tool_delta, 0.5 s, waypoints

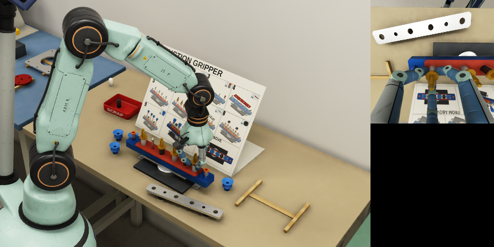R 49 1022 1247, -1 100 0, -38 -1 93, 20, tips 0 -19 147, 16 9 146, -16 9 146. Base. Camera 1966, 1 58 82, 100 -2 0

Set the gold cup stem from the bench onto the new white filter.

R500500507500500500485t500505498i494496497m505497498 B500500500
